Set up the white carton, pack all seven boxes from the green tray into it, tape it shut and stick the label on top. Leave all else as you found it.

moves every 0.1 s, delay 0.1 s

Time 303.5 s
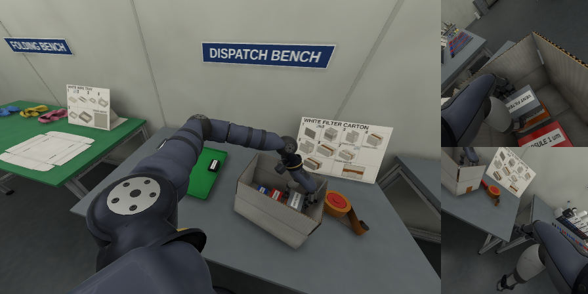C540 R620573196500600500539500592096t515488623i521605624m504606625r488606621l472604602e573557113 L572635328493599492420500560045t515483624i521424625m504423625r487423621l473427609e481571358 E553539

L500530500
L500521500
L500513500
L499506499
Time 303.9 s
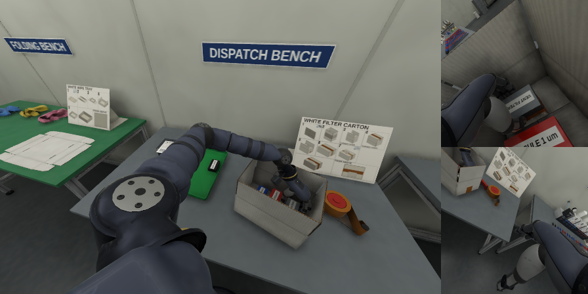C540 R620573196500600500539500592096t515488623i521605624m504606625r488606621l472604602e573557113 L572646328493599492420500560045t515483624i521424625m504423625r487423621l473427609e482576356 E553539

hold
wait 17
Lt500486498i499508499m500504499r501502500
Lt500497500i500502500m500501500r500501500
Lt500501500i500499500m500499500r500499500l500499500
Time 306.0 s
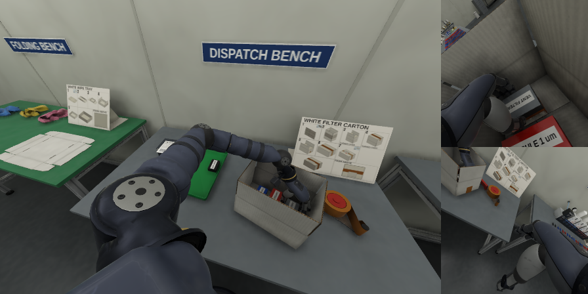C540 R620573196500600500539500592096t515488623i521605624m504606625r488606621l472604602e573557113 L572646328494599492420500560045t515484625i520423625m504423625r488423622l473427609e482576356 E553539

Lt500502500i500498500m500497500r500497500l500497500
Lt500503500i500496500m500496500r500496500l500496500
Lt500505500i500495500m500495500r500495500l500493500
Lt500505500i500495500m500496500r500495500l500492500
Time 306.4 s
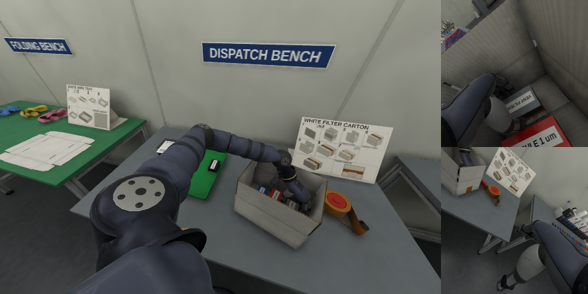C540 R620573196500600500539500592096t515488623i521605624m504606625r488606621l472604602e573557113 L572646328494599492420500560052t515487625i521420626m504420625r487420622l473424609e482576356 E553539

Lt500503500
Ll500496500
Ll500497500
L500493501m500498500
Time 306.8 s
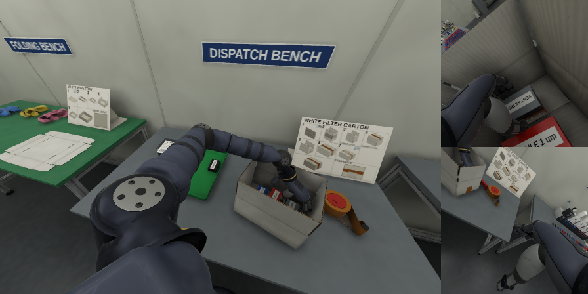C540 R620573196500600500539500592096t515488623i521605624m504606625r488606621l472604602e573557113 L572646328494599492420500560059t515490625i521416625m504417625r488416621l473415609e482576356 E553539

L500472501500499500500e496485504
L499452501500497500500e493476506
L497445502500493500500e488473506
L495446504500490500500m500501500e485474505
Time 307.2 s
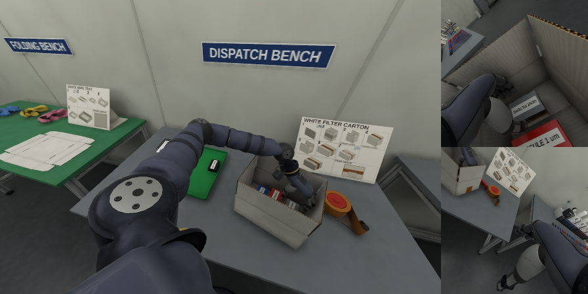C540 R620573196500600500539500592096t515488623i521605624m504606625r488606621l472604602e572557113 L572631329494599492418500557060t515491625i521416625m504415625r488416621l473414609e478567358 E553539

L494446505500488500500m500501500e484474504
L494447506500487500500e483475503
L494448506499487500500e484478501
L492451507499487501500t500499500e487478500
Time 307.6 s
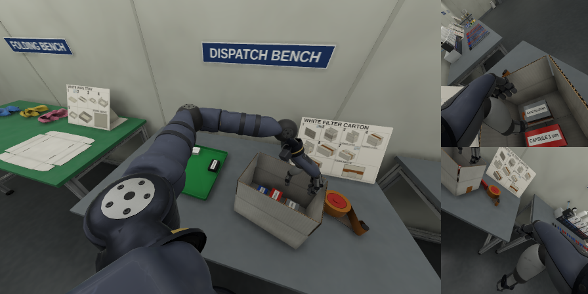C540 R620573196500600500539500592096t515488623i521605624m504606625r488606621l472604602e573557113 L569607331496600491409500540060t515491625i521416625m504416625r488416621l473414609e471556360 E553539

L490458509500487501500
L487466512500487500500
L483473516500487500500
L480481519500486500500
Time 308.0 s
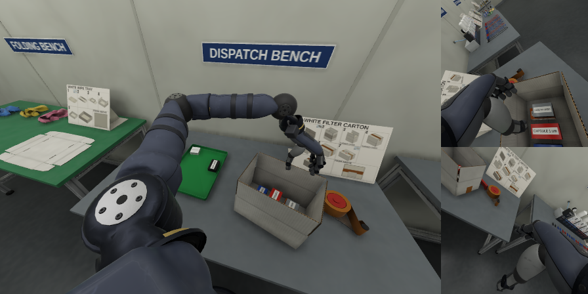C540 R620573196500600500539500592096t515488623i521605624m504606625r488606621l472604602e573557114 L564590336498599490402500521059t515490625i521416625m504416625r488416621l473414609e462550360 E553539

L477490522500486500500
L473497525500486500500
L470505528500486501500
L467512530500485501500
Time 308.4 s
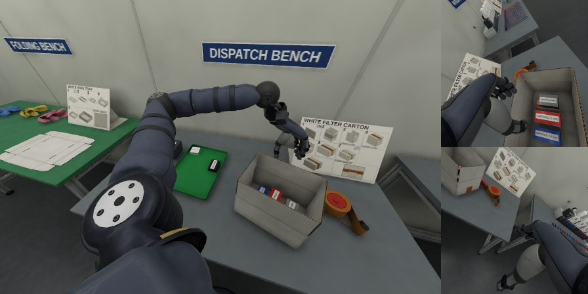C540 R620573196500600500539500592096t515488623i521605624m504606625r488606621l472604602e573557113 L553586346501599490400500499059t515490625i521416625m504416625r488416621l473414609e448551357 E553539

L465518533500485500500
L464521534500485500500
L463522534500485500500
L464521534500485500500
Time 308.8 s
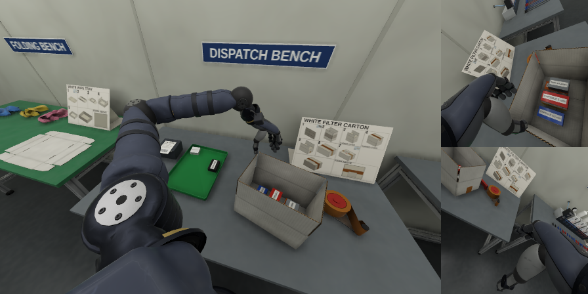C540 R620573196500600500539500592096t515488623i521605624m504606625r488606621l472604602e573557113 L538594361503599490403500476059t515490625i521416625m504416625r488416621l473414609e432555351 E553539

L464522534500485500500
L463522534501485501500
L463521534501485501500
L464521534500485500500
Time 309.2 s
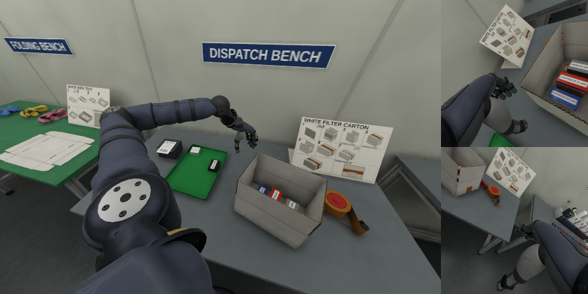C540 R620573196500600500539500592096t515488623i521605624m504606625r488606621l472604602e573557113 L522604376505599491411500454059t515490625i521416625m504416625r488416621l473414609e420557345 E553539

L464522534500485500500
Re500500499 L463522534500485500500e486504489
L463522534500485500500
L464521534500485500500
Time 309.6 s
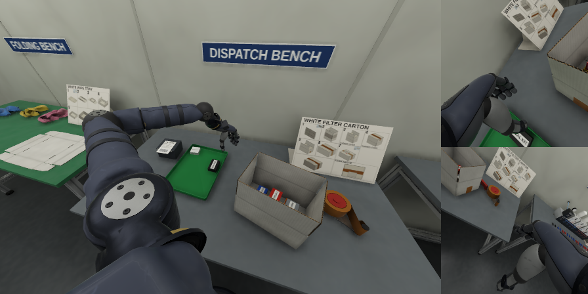C540 R620572196500600500539500592096t515488623i521605624m504606625r488606621l472604602e573556113 L505613392507599492424500434059t515490625i521416625m504416625r488416621l473414609e414557340 E553539

L464521534501485501500
L464522534501485501500
L463522534500485500500
L463522534500485500500
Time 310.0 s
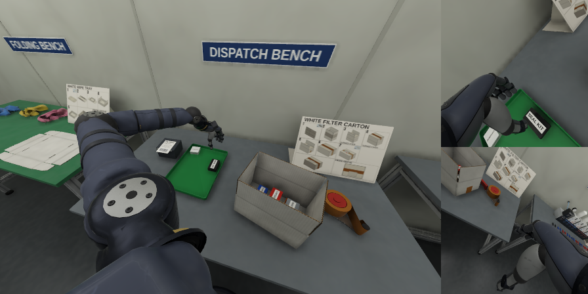C540 R620572196500600500539500592096t515488623i521605624m504606625r488606621l472604602e573556113 L489623407508599493442500419059t515490625i521416625m504416625r488416621l473414609e413556339 E553539

L464521534501485500500
L464522533501485500500
L464522534500485500500
L464521534500485501500
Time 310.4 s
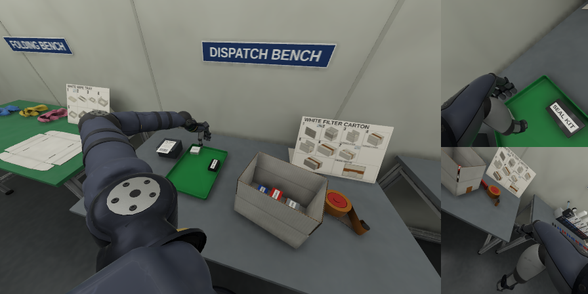C540 R620572196500600500539500592096t515488623i521605624m504606625r488606621l472604602e573556113 L473632423510599496462500408059t515490625i521416625m504416625r488416621l473414609e416557342 E553539

L464521534501485501500
L468519530501487500500
L483510517501493500500e512501508
Re500498499
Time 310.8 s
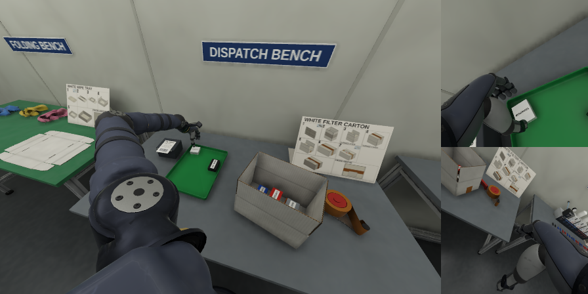C540 R620572196500600500539500592096t515488623i521605624m504606625r488606621l472604602e572555113 L458641436511599498481500402059t515490625i521416625m504416625r488416621l473414609e423559346 E553539

L500500500
hold
hold
hold
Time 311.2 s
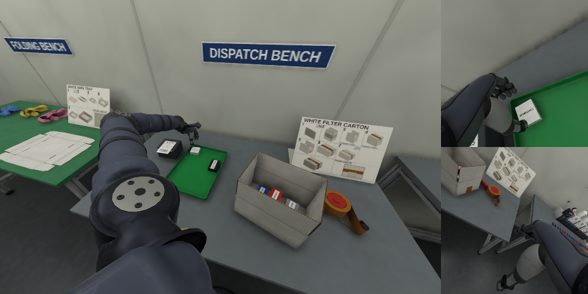C540 R620573196500600500539500592096t515488623i521605624m504606625r488606621l472604602e572556113 L458642437510599498482500402059t515490625i521416625m504416625r488416621l473414609e423560347 E553539

hold
hold
L501500500
hold
L500501500
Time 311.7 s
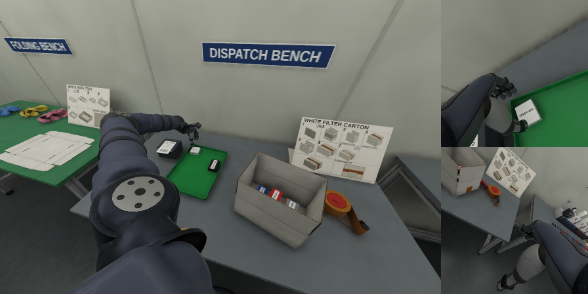C540 R620573196500600500539500592096t515488623i521605624m504606625r488606621l472604602e572556113 L459642437510599498482500402059t515490625i521416625m504416625r488416621l473414609e423560347 E553539

hold
hold
hold
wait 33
L500516498500499500500t500502500i500499500m500498500r500498500l500498500
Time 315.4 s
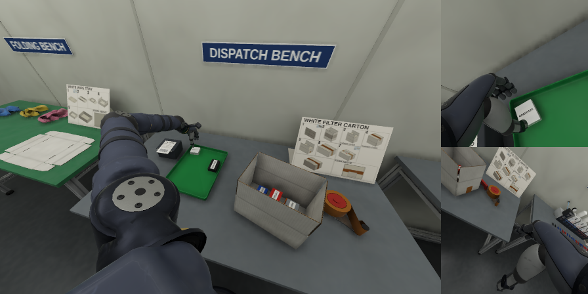C540 R620573196500600500539500592096t515488623i521605624m504606625r488606621l472604602e572556113 L459642437510599498482500402059t515490625i521416625m504416625r488416621l473414609e423560346 E553539

L500531497500498500500
L500534498m500499500r500499500
L499528500
L499521500
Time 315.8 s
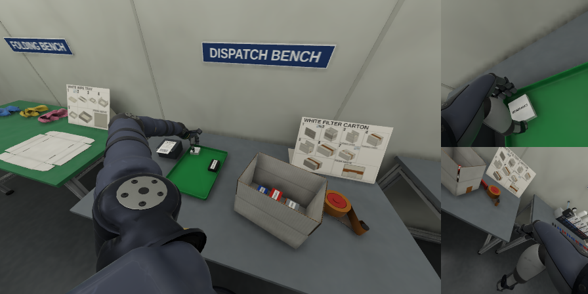C540 R620573196500600500539500592096t515488623i521605624m504606625r488606621l472604602e572556113 L458654436510599498483500401062t515492625i521415625m504415625r487414621l473412609e428564349 E553539

L499514499
L500508499
hold
hold
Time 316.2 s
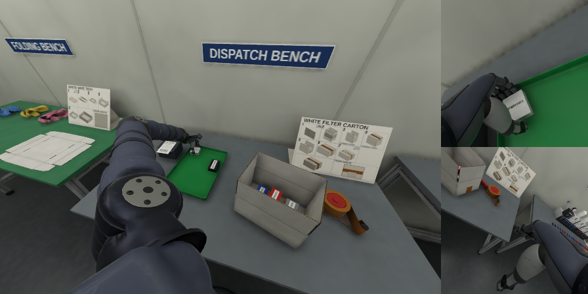C539 R620573197500600500539500592096t515488623i521605624m504606625r488606621l472604602e572556114 L458658437511599500484502401062t515492625i521415625m504415625r487414621l473412609e430566351 E553539

L500506500m499499501
hold
hold
Lm499497501
hold
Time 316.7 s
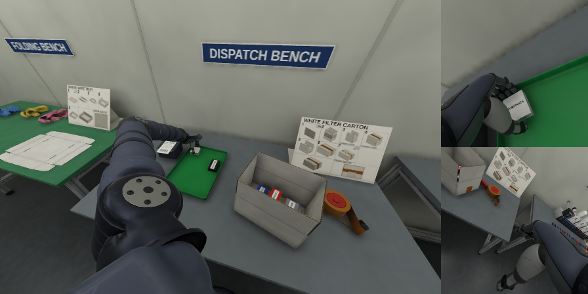C540 R620573197500600500539500592096t515488623i521605624m504606625r488606621l472604602e572556114 L458658437511599501483503401061t515492625i521415625m504416625r487414621l473412609e430566351 E553539

hold
Lm499497501
Lm499496501
hold
Lm498496501
hold
Lm498496501
Lt500499500i500502500m499500501r500503500l500503500
Lt500496500i500505500m500504500r500505500l500505500
